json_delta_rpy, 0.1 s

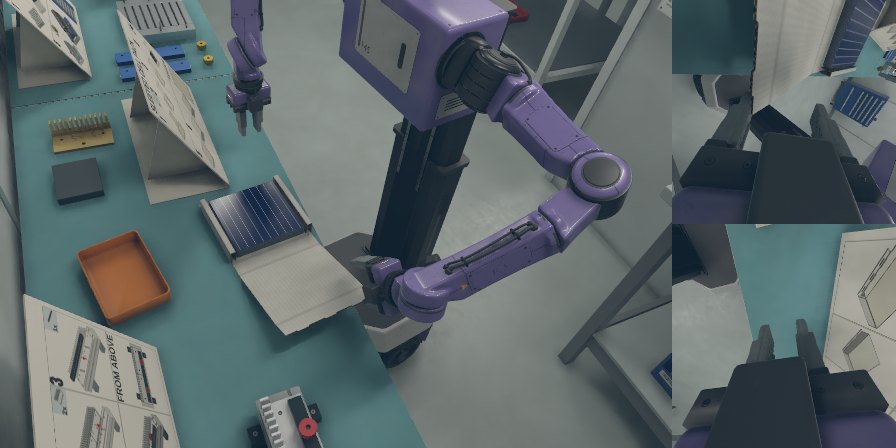R 376 -164 948, 0 0 -100, 100 -4 0, 30. L 389 355 944, -3 -70 -71, -3 -71 70, 70. Base. Camera 848 800 1820, -42 -51 -75, -83 54 10

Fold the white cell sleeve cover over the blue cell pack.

{"left": {"position": {"x": -0.3, "y": -3.5, "z": 8.8}, "rotation": {"roll": -0.2, "pitch": 0.1, "yaw": 0.0}}}
